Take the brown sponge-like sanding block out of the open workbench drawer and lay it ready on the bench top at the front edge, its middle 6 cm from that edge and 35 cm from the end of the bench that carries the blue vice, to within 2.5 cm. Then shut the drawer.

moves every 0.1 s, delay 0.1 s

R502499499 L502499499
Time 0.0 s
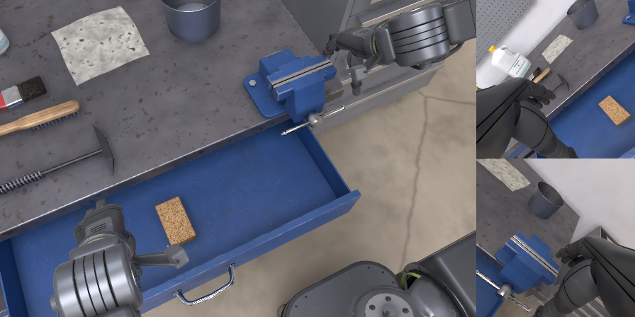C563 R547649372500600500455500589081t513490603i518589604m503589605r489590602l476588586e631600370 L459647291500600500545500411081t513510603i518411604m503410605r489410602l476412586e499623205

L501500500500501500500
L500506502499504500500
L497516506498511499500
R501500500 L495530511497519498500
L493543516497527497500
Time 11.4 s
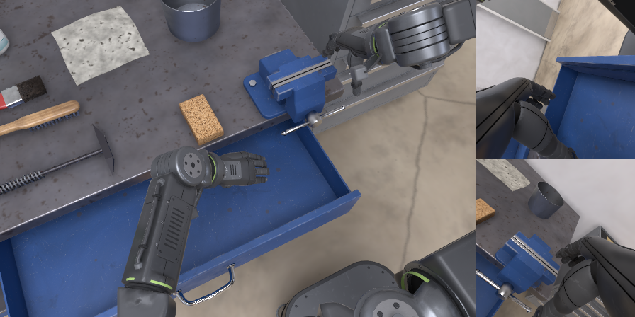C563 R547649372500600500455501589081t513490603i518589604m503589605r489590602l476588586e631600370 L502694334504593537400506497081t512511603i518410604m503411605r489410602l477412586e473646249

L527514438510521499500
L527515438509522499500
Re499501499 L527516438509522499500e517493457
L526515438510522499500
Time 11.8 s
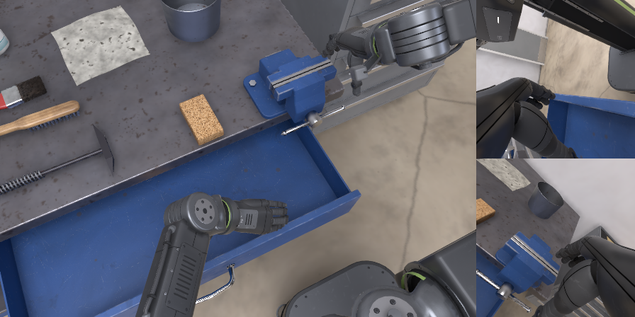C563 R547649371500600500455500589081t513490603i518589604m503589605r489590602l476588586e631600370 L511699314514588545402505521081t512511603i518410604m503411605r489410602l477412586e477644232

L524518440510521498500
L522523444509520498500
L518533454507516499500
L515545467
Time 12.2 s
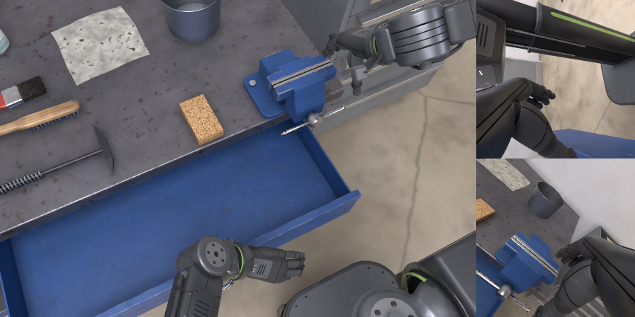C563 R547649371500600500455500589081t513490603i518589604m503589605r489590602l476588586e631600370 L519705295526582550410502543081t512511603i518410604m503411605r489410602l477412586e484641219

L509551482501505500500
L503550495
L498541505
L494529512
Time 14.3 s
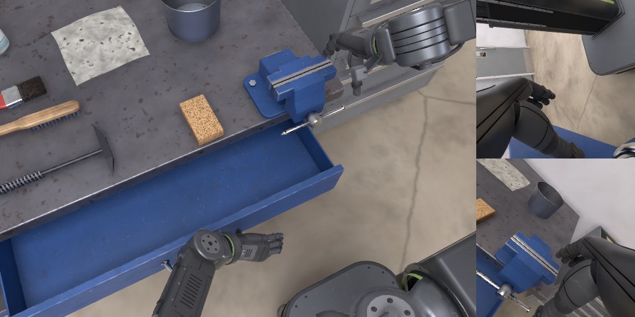C563 R547649372500600500455500589081t513490603i518589604m503589605r489590602l476588586e631600370 L508730321510573568405486529081t516504605i518410604m503411605r489410602l477412586e475651239

L475504566516484509500t492516493
L473503565516484509500t493513494
L472503565515484509500t494509495
L473503565515485509500t495506497e501524533
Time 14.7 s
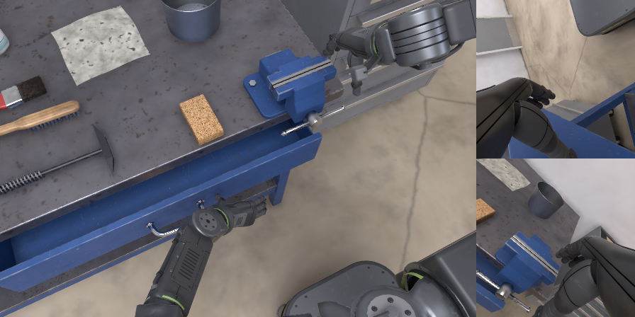C563 R547649371500600500455500589081t513490603i518589604m503589605r489590602l476588586e631600370 L500731340493562578404475511081t512515601i518410604m503411605r489410602l477412586e474654248

L477503562512487508500t495504498
L482502555510490506500t496501499
L484502545t496498500
L486501537503497502500t496496501
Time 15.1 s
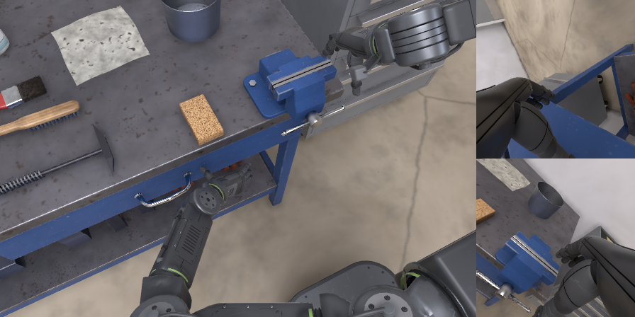C563 R546649372500600500455500589081t513490603i518589604m503589605r489590602l476588586e631600370 L491732360476550584406467493081t511520599i518410604m503411605r489410602l477412586e474661259

L488500528t497494502
L491500522t498492503
L496500513t498491503
Lt501494502
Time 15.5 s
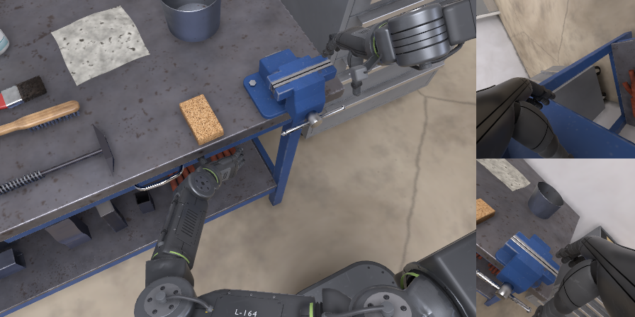C563 R547649372500600500455500589081t513490603i518589604m503589605r489590602l476588586e631600370 L486732370474548584406466491081t509512602i518410604m503411605r489410602l477412586e476666267

Lt503498501
L501499500t503498501
L501500500t503499501
hold
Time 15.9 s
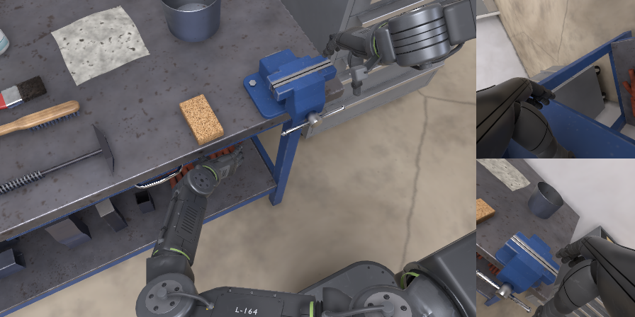C563 R547649372500600500455500589081t513490603i518589604m503589605r489590602l476588586e631600370 L486732370474548584406466491081t512511603i518410604m503411605r489410602l477412586e476666268

hold
L505500490t501499500
L510501480t501499500
L515501468t500501500
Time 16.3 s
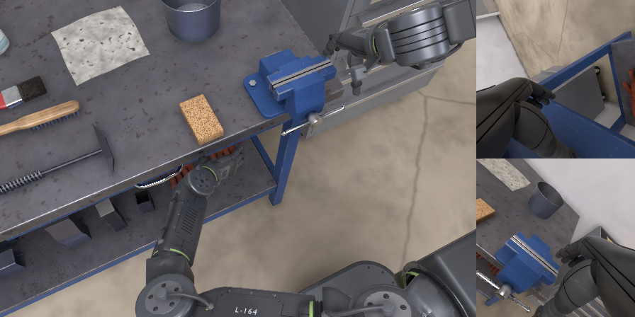C563 R547649372500600500455500589081t513490603i518589604m503589605r489590602l476588586e631600370 L487733369474548584406466491081t513509603i518410604m503411605r489410602l477412586e476666267

L518500461
L519498460t499501500
L520497462
L518497468
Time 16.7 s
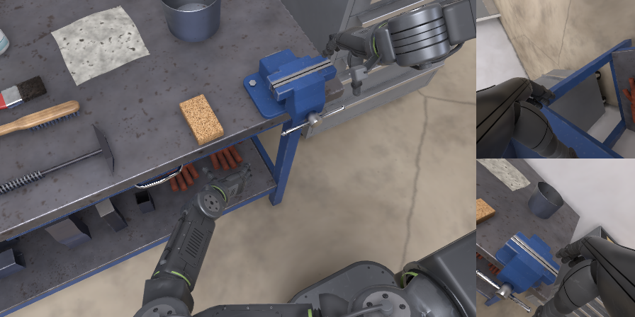C563 R547649371500600500455500589081t513490603i518589604m503589605r489590602l476588586e631600370 L492733357474548584406466491081t513511603i518410604m503411605r489410602l477412586e475663258

L515498474
L510499483
hold
hold
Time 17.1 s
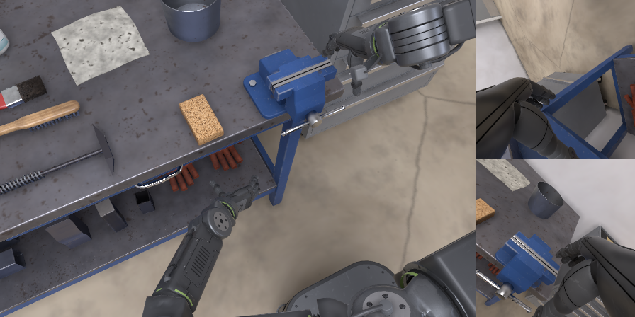C563 R547649372500600500455500589081t513490603i518589604m503589605r489590602l476588586e631600370 L496733349474548584406466491081t513511603i518410604m503411605r489410602l477412586e475660251

hold
hold
hold
hold
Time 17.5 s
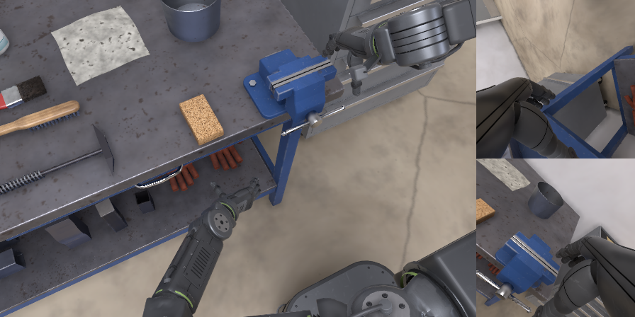C563 R547649372500600500455500589081t513490603i518589604m503589605r489590602l476588586e631600370 L496732349474548584406466491081t513511603i518410604m503411605r489410602l477412586e475660251

hold
hold
hold
hold
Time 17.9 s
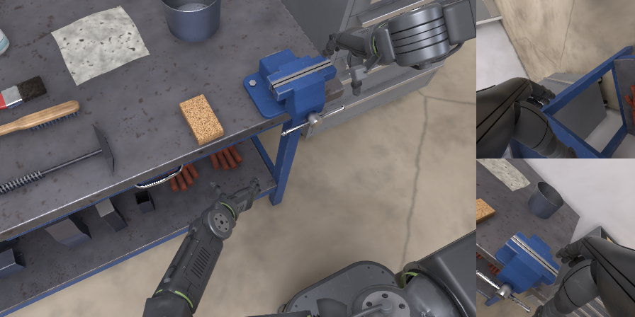C563 R547649372500600500455500589081t513490603i518589604m503589605r489590602l476588586e631600370 L496732349475548584406466491081t513511603i518410604m503411605r489410602l477412586e475660251

done
